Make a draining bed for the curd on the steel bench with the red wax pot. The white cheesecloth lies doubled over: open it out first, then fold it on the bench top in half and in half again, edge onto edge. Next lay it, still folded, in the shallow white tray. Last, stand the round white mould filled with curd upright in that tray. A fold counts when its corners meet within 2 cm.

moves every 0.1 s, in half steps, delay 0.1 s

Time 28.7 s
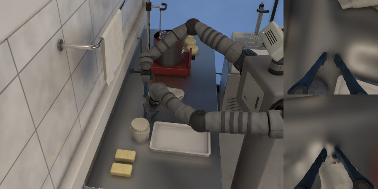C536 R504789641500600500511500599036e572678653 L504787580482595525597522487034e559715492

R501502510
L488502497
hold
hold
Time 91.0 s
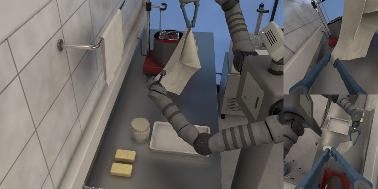C536 R564665620507592462403497476002e625650665 L513735606497531595581557484002e562735478

R553564566528490503500e587494498 L472480531489496543500
R545568563524490503500e583496493 L472480531489494543500
R537572563522490504500e575506498 L472478533489494543500
R534574560520490504500 L472476531489494543500
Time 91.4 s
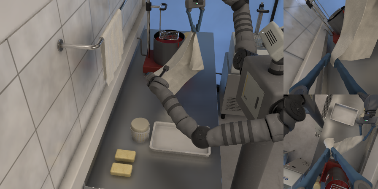C536 R573676631506597477405499470002e639651666 L508732612486535593564574482002e560729482

R532574558518490504500 L472474531489494543500
R528574555518490504500 L474474531489494543500
R524574555516490504500 L474476531489494541500
R518574552516490504500 L476474532491496541500e500476532
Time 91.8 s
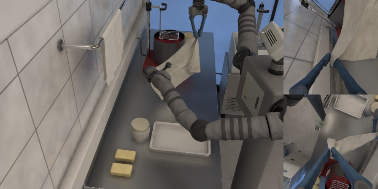C536 R578688640505599486406499465002e649655667 L504728617475536590547586479002e559723486

R513572548512492503500 L475476529492496539500e502480532
R507570543510492503500 L477474528492496537500
R504568541510492503500 L477474526490496535500
R502566536510492503500e521536508 L479476526490496533500
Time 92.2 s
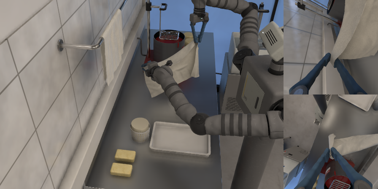C536 R580702649503600494409500460002e656662669 L500723622464534587524593474002e559719491

R500562534508492505500 L479476524492496533500
R499554530506494505500 L482482520495496528500
R499546526506496503500 L486484517495496524500
R500536520506496503500 L487486513496496520500
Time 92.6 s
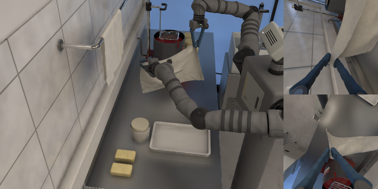C536 R580712655501600498410500456002e659668671 L496720626457530585507595470002e560715496

R498530516 L491488511496498516500
R499522512 L493490509497498512500
R499516508502498500500 L495494506497498508500
L496498504
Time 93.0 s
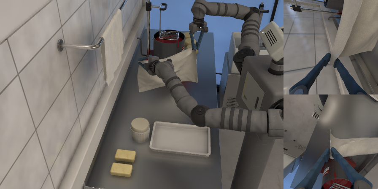C536 R580717658500600500411500455002e661670671 L495718628453528584500595468002e560713499

L500500502500500502500
hold
hold
hold
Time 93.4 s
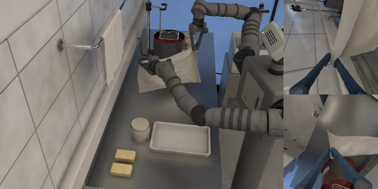C536 R580718658500600500411500454002e661670671 L494718629452528583498595468002e561713499

hold
hold
hold
hold
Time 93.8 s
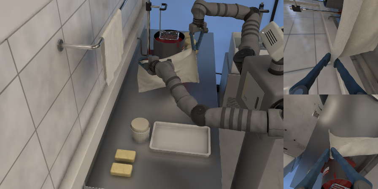C536 R580718658500600500411500454002e661670671 L495718629452528583498595468002e561713499

hold
hold
hold
hold
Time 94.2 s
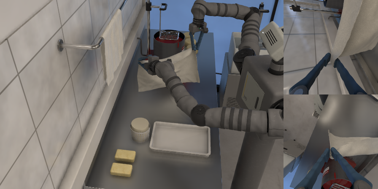C536 R580718658500600500411500454002e661670671 L495718628452528583498595468002e560713499

hold
hold
hold
hold
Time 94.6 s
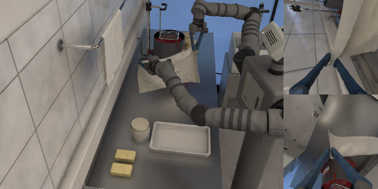C536 R580718658500600500411500454002e661670671 L495718629452528583498595468002e561713499

hold
hold
hold
hold
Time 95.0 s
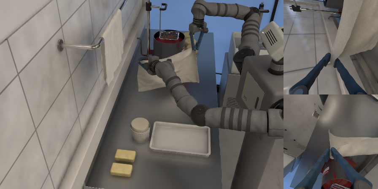C536 R580718658500600500411500454002e661670671 L495718629452528583498595468002e561713499

hold
hold
hold
hold
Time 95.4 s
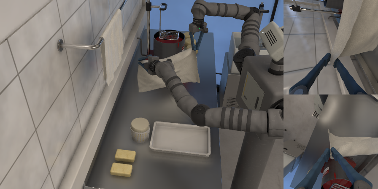C536 R580718658500600500411500454002e661670671 L495718629452528583498595468002e561713499

hold
hold
hold
hold
hold
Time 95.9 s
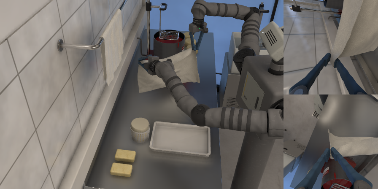C536 R580718658500600500411500454002e661670671 L495718629452528583498595468002e561713499

hold
hold
hold
hold
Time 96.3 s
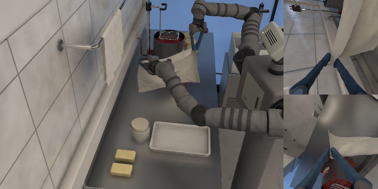C536 R580718658500600500411500454002e661670671 L495718628452528583498595468002e561713499

hold
hold
hold
hold
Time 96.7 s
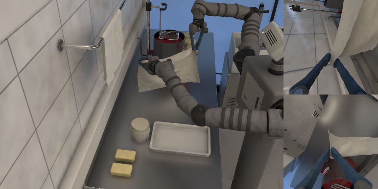C536 R580718658500600500411500454002e661670671 L495718629452528583498595468002e561713499

hold
hold
hold
hold
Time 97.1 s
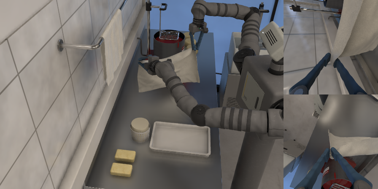C536 R580718658500600500411500454002e661670671 L495718629452528583498595468002e561713499

hold
hold
hold
hold
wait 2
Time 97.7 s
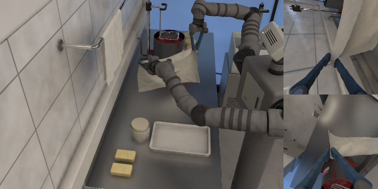C536 R580718658500600500411500454002e661670671 L495718629452528583498595468002e561713499

hold
hold
hold
hold
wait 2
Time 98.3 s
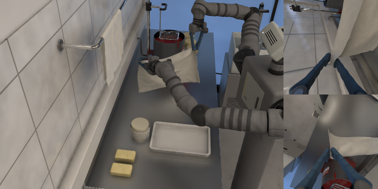C536 R580718658500600500411500454002e661670671 L495718629452528583498595468002e561713499

hold
hold
hold
hold
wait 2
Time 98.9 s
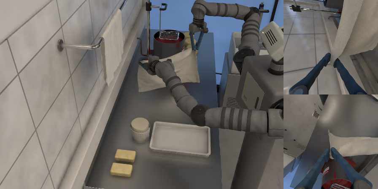C536 R580718658500600500411500454002e661670671 L495718629452528583498595468002e561713499

hold
hold
hold
hold
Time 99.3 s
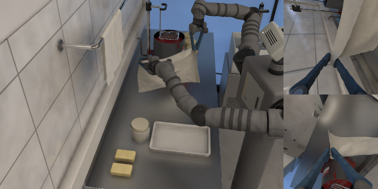C536 R580718658500600500411500454002e661670671 L495718629452528583498595468002e561713499

hold
hold
hold
hold
hold
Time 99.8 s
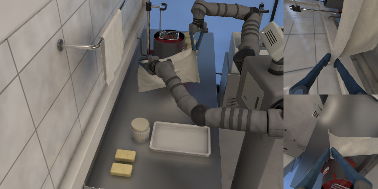C536 R580718658500600500411500454002e661670671 L495718629452528583498595468002e561713499

hold
hold
hold
hold
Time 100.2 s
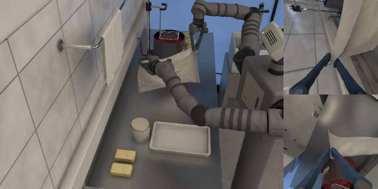C536 R580718658500600500411500454002e661670671 L495718629452528583498595468002e561713499

hold
hold
hold
hold
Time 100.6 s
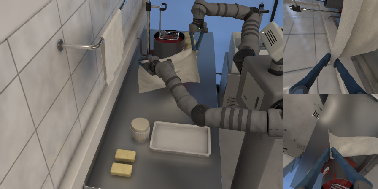C536 R580718658500600500411500454002e661670671 L495718629452528583498595468002e561713499

hold
R500500500502496500500
R502500502504492498500
R504500502508486499500
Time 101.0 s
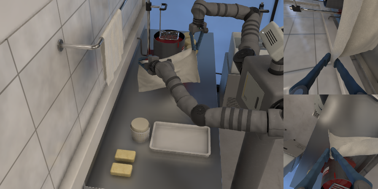C536 R580718658500600501412500453002e661670671 L495718629452528583498595468002e561713499

R504502502512480497500
R506502503517474496500
R506502503521468496500e499484494
R508500503523464496500e503484492
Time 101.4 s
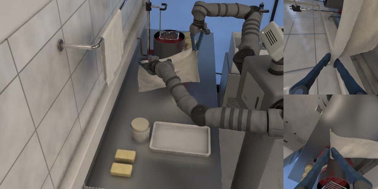C536 R581718659501600509418506443002e661667670 L494718629452528583498595468002e561713499

R508502503523462496500
R508500503523462494500
R506500503523462494500
R506500503523464494500
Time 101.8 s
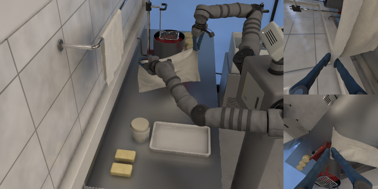C536 R582718659500598522433517428002e662664668 L495718629452528583498595468002e561713499

R506502503521464496500
R506502503519468496500
R506502503517470496500e513494491
R504500500514478498500
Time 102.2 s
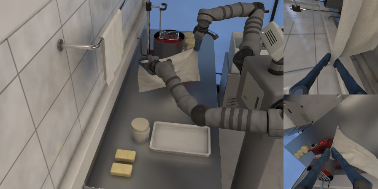C536 R583719660497594534450528418002e664661666 L495718629452528583498595468002e561713499

R502500500510484499500
hold
hold
hold
